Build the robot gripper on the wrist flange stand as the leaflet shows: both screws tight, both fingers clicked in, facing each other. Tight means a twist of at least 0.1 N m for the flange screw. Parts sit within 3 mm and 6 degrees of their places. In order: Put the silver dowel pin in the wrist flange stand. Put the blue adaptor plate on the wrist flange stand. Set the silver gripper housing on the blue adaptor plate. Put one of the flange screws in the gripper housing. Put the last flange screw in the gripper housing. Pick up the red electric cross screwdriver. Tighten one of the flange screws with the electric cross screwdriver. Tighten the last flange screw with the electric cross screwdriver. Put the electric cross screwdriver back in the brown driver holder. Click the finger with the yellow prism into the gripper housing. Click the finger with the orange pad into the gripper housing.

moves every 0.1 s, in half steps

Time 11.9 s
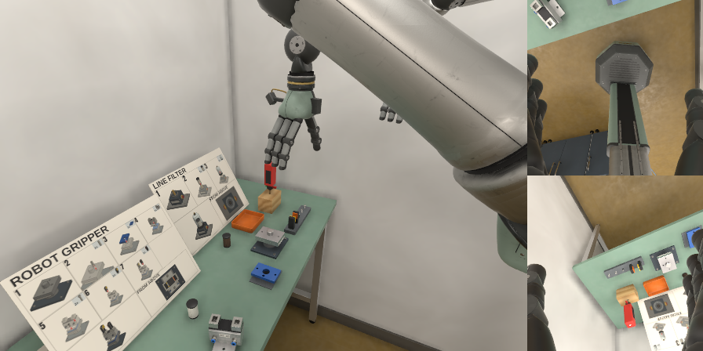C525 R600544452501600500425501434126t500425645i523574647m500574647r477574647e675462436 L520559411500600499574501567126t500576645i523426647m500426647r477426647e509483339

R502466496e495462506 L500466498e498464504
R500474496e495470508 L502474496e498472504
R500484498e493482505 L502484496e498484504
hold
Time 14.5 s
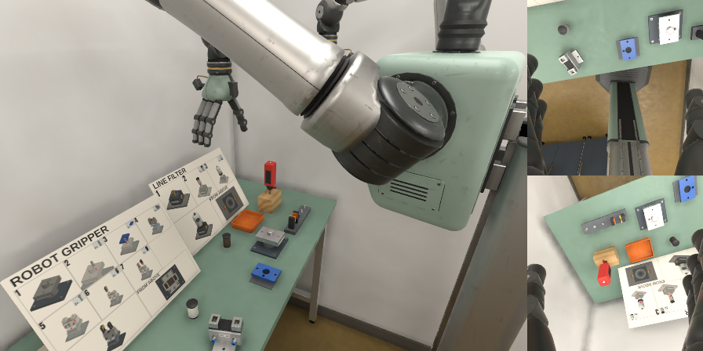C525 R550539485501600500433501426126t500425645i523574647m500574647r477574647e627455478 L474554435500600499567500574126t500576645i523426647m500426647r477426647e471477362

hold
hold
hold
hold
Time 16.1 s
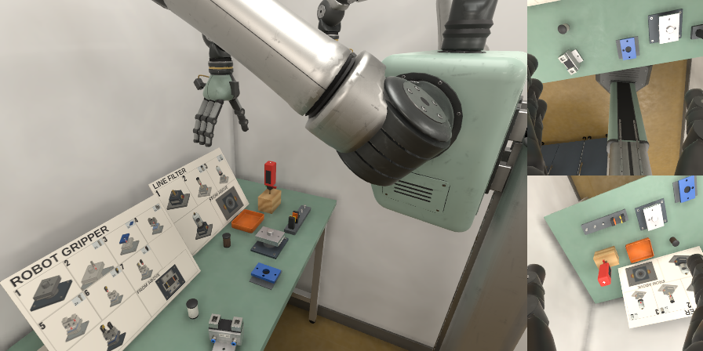C525 R550539485501600500433501426126t500424645i523602629m500574647r477602629e626455478 L475554435500600499567501574126t500576645i523426647m500426647r477426647e471477362

R502502498t500501500m500499500 L500502498t500499500
R510510501500496500500e500514518 L503512492i500501500m500501500r500501500e502498498
R520520504500492500500t500502500m500498500e509526531 L507526485500498500500t500498500i500502500m500502500r500502500e503492490
R537540509500488500500t500502501m500497501e523530532 L514548475500494500500i500501500m500501500r500501500e502490482
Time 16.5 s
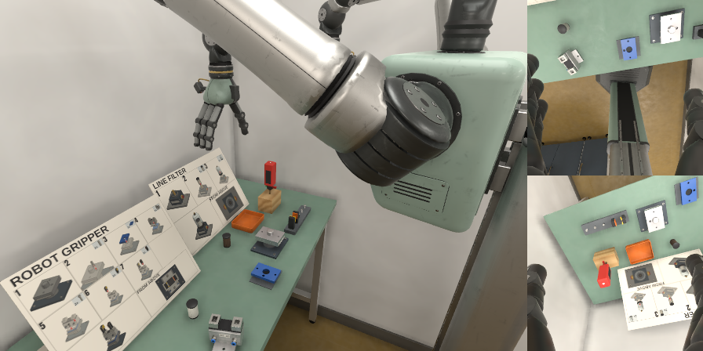C525 R552542485501600500435501424126t500426645i523603629m500572647r477603629e628458481 L475557434500600499566501575126t500574645i523427647m500427647r477427647e471476361

R553558515500482500500t500507502i500498502m500489503r500498502e537534532 L519568466500492500500t500494502i500503501m500503501r500503501e496496480
R565570518500478500500t500503500i500499500m500498500r500499500 L524582460500492500500t500499500i500502500m500502500r500502500e482516480
R566572520502478500500t500503499m500499499 L524588458502490500500t500496500i500505500m500505500r500505500e471536485
R564576520502476500500t500502499i500501499m500500498r500501499 L522592456502490500500t500496499i500507499m500507499r500507499
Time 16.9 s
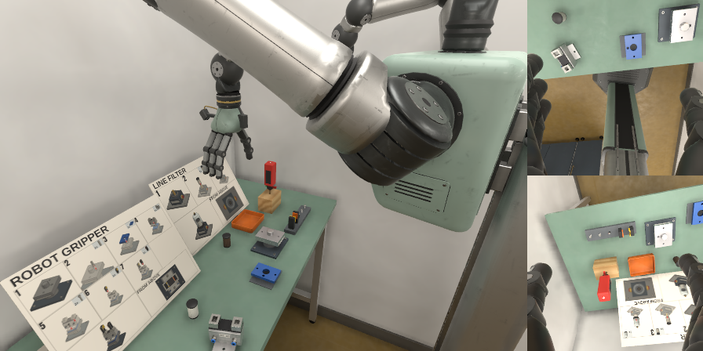C525 R565557490501600500448501415119t500430646i523599632m500567648r477599632e638467488 L480575426500600499561501579122t500571646i523431647m500431647r477431647e468479356

R562574520500476500500t500503499i500503497m500498499r500503497 L520590456500492500500t500495499i500505499m500505499r500505499
R564576520500476500500t500503499m500497499 L520592456500490500500t500494500i500504500m500504500r500504500
R568576520502476500500t500504500m500496500 L522592456502490500500t500492500i500505500m500505500r500505500
R570578521502476500500t500503500m500496500 L524594454500492500500t500491500i500505500m500505500r500505500e478550504
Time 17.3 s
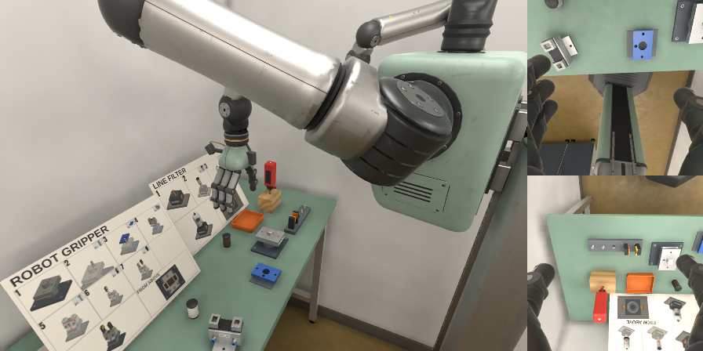C525 R579574495501600500464500407112t500434645i523599633m500563647r477599633e650480494 L484595417500600500555500583108t500564645i523438647m500438647r477438647e462490355

R569576518502476500500t500503500m500495500e547552508 L524592454500492500500t500492499i500506500m500506500r500506500e481550506
R566574520502478500500t500503500m500496500e546550502 L522590456502490500500t500493499i500505500m500505500r500505500e482556504
R566574520502478500500t500505500m500496500e546554500 L520590456502490500500t500494500i500506500m500506500r500506500e480570498
R564576520502476500500t500503500m500495500e539538494 L520584460500492500500t500494500i500505500m500505500r500505500e480576498
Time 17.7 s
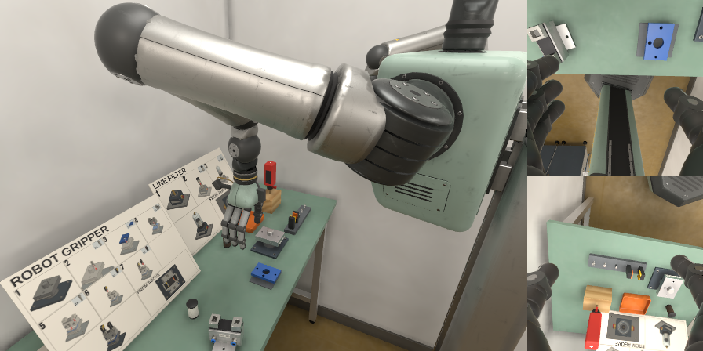C525 R592589500500600500480500402104t500437645i523598633m500559647r477599633e662493495 L489613409500600500550500587094t500555645i523444647m500444647r477444647e457502356

R564576520502476498500t500504500e531522489 L518574461500492500500t500494500i500505500m500505500r500505500e481582492
R566574520502476498500t500506500m500495500e527518486 L511550473t500494500i500505500m500505500r500505500e485560493
R569574518502476500500t500504500m500495500e523512486 L508530483502498500500t500501500i500505500m500505500r500505500
R568574520502476500500t500506500m500495500e515508491 L505512492502498500500t500501500i500505500m500505500r500505500
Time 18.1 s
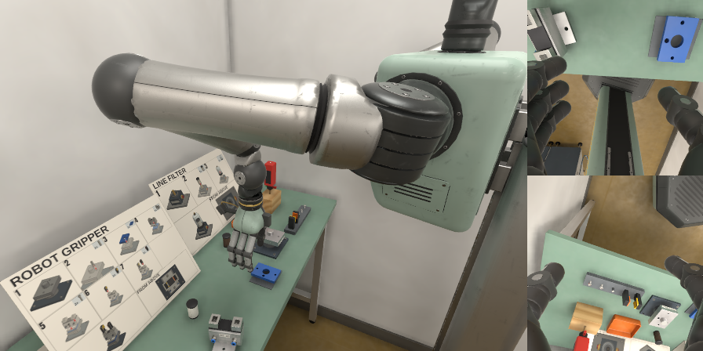C525 R607608506500600500500500400092t500443645i523598633m500552647r477599633e669497491 L492628403500600500546500589081t500550645i523451646m500451646r477451646e454515354

R570578521500476498500t500508500m500495500e508510499 Lt500499500
R568576520500476500500t500509500m500495500 Lt500497500
R564578520502474500500t500509500m500495500 Lt500498500i500502500m500502500r500502500
R546580520502470500500t500508500m500495500 Lt500494500i500504500m500504500r500504500
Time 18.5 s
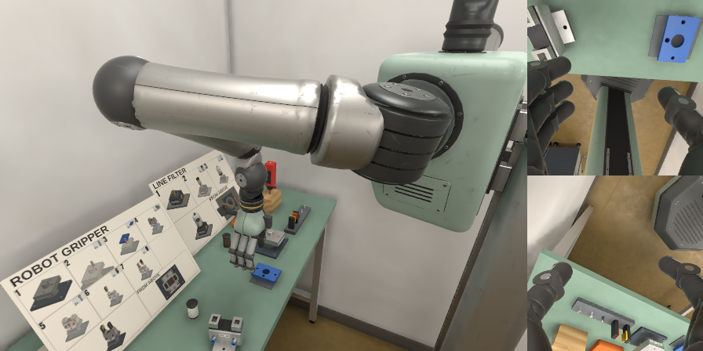C525 R622626511500600500520500402077t500452645i523598633m500547647r477599633e670500491 L493628402500600500546500589078t500549645i523454646m500454646r477454646e454516354

R522578518502466500500t500507500m500495500 Lt500498500i500500501m500500501r500500501
R475566514502464500500t500506500m500495500 Li500499500m500499500r500499500
R431544510502464498500t500506499m500495500 Lt500501500
R407522504500470498500t500503499m500495500
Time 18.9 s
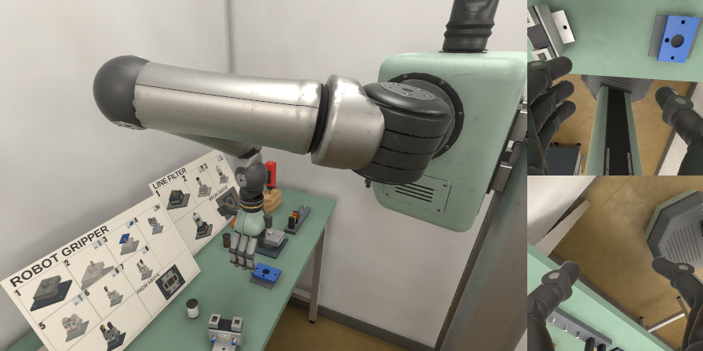C525 R618640515500600500545500411065t500459645i523598633m500541647r477599633e671520495 L493628402500600500546500589075t500547645i523454647m500454647r477454647e454516354

R398510501500474500500t500504500m500495500 L498500496
R396504498502476500500t500505500m500495500e452660502
R392504498502476500500m500495500e424620515
R394504498502476498500t500505500m500495500e409572530
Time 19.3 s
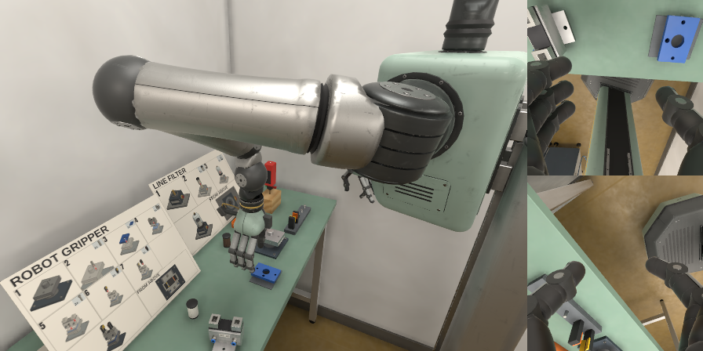C525 R595643515499600499561500421054t500463645i523598633m500535647r477599633e663553496 L493628402500600500546500589076t500547645i523454646m500454646r477454646e454516354

R396504498502476498500t500505500m500495500e404536537
R396504498502476500500t500505500m500495500e404516537
R396504498502476500500t500505500m500495500e400508535
R396504498500476500500t500505500m500495500e397508529
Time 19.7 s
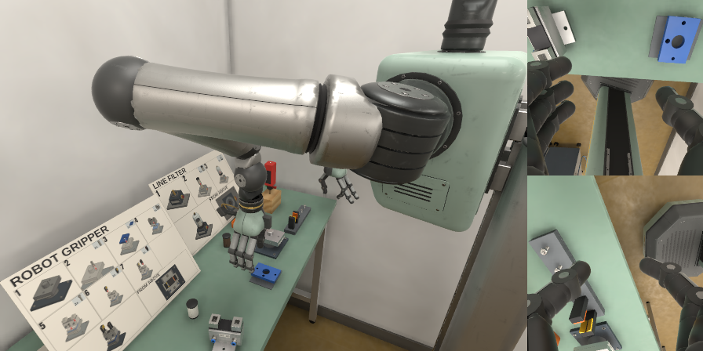C525 R572645515500600500575500434043t500468645i523598633m500529647r477599633e641558504 L492628402500600500546500589076t500547645i523454646m500454646r477454646e454516354

R396504496500476500500t500505500m500495500e395502523
R398508497500476500500t500505500m500495500e394492518
R400514497502476500500t500505500m500495500e392484514
R422534499502482500500t500505500m500495500e411488506
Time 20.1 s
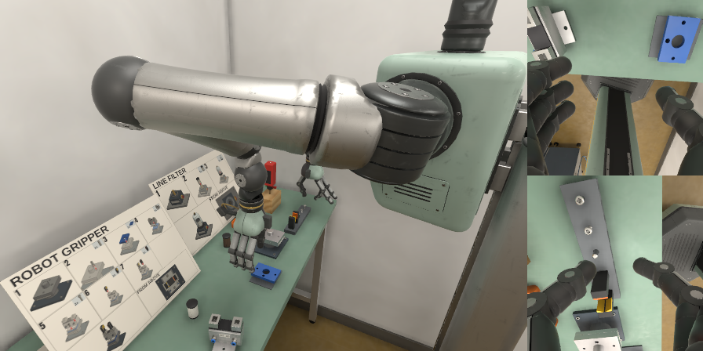C525 R550647515501600500586499449032t500474645i523598633m500523647r477599633e618556508 L492628402500600500546500589076t500547645i523454646m500454646r477454646e454516354

R446552497502488502500t500505500m500495500e434506496
R476548498500494502500t500503499m500496499
R496534498500498502500t500509498i500502498m500487496r500502498
R504518498t500502500i500504496m500499500r500504496
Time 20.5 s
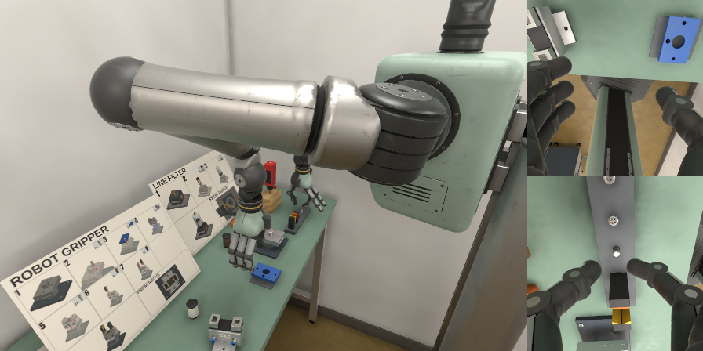C525 R542657515500600500589500454019t500479644i523598633m500516645r477598633e610558507 L492628402500600500546500589076t500547645i523454646m500454646r477454646e454516354

Rt500504499i500503497m500495499r500503497
Rt500498501m500505502
hold
hold
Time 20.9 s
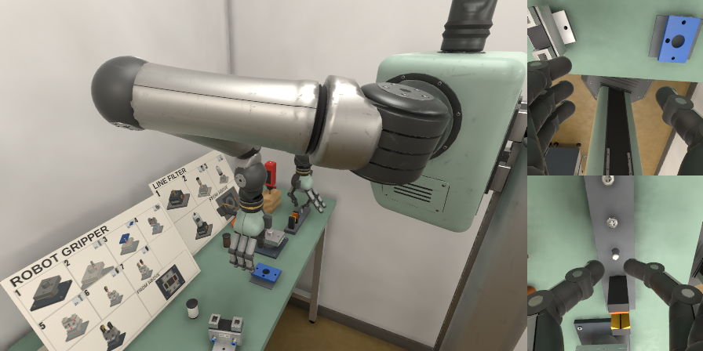C525 R542658515500600500589500454018t500481644i523597634m500516646r477597634e610559507 L492628402500600500546500589076t500547645i523454646m500454646r477454646e454516354

R500498498
hold
L502498496
L502498496
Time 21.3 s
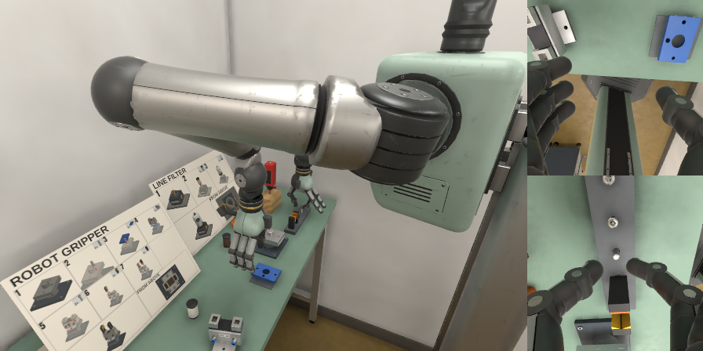C525 R542658515500600500589500454020t500480645i523597634m500518647r477597634e610559507 L493628402500600500546500589076t500547645i523454646m500454646r477454646e454516354

hold
hold
R501508494500500498500
R499520492498500496500
R497532490498500496500
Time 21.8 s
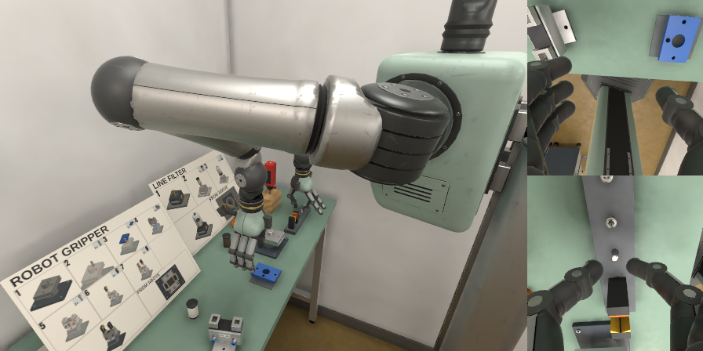C525 R542660515501600499589499454021t500480645i523597634m500518647r477597634e608560506 L493628402500600500546500589076t500547645i523454646m500454646r477454646e454516354

R497536490498500496500
R499532490
R501522494
R502510498
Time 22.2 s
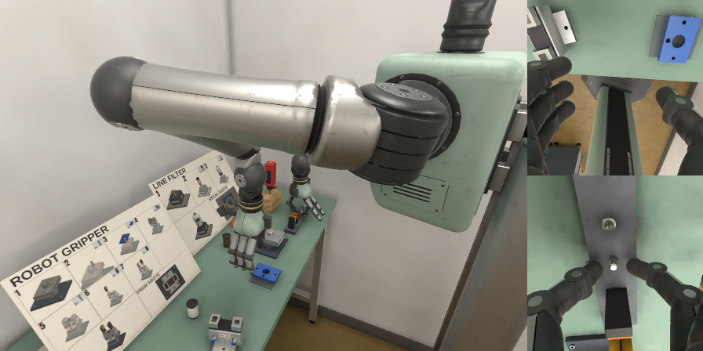C525 R541667513503600498589496454021t500480645i523597634m500518647r477597634e604563504 L492628402500600500546500589076t500547645i523454646m500454646r477454646e454516354

hold
R502498498
Rt500502500i500506495m500498500r500506495
Rt500505500m500495500
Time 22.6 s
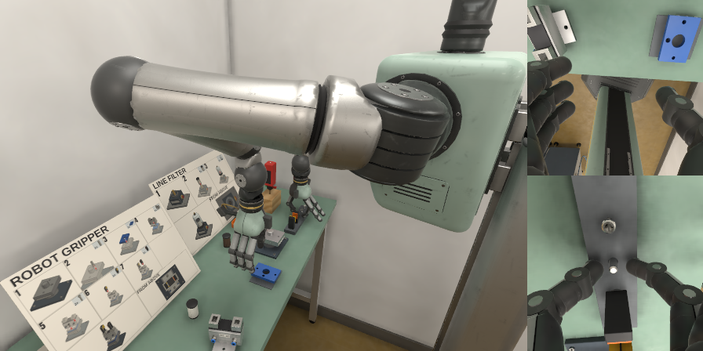C525 R541668513503600499589497454019t500481645i523599632m500517647r477599632e604563504 L493628402500600500546500589076t500547645i523454646m500454646r477454646e454516354

Rm500495500
Rt500505500m500495500
Rt500505500m500495500
Rt500501500m500498500
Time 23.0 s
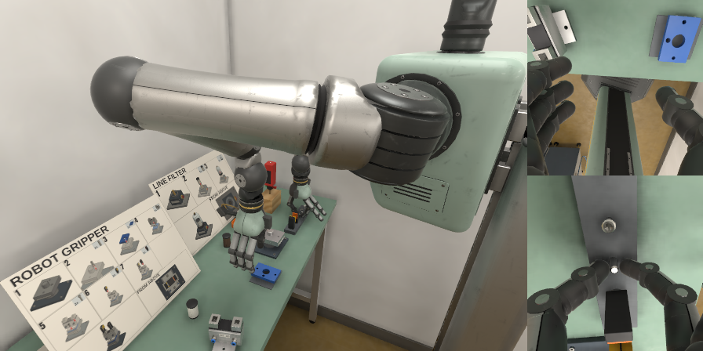C525 R541668513503600499589497454007t500486645i523603629m500511647r477603629e604563504 L493628402500600500546500589076t500547645i523454646m500454646r477454646e454516354

Rt500503499i500498501m500495498r500498502
Rt500503499i500497503m500495498r500497503
Ri500496503r500496504
Ri500494505m500497499
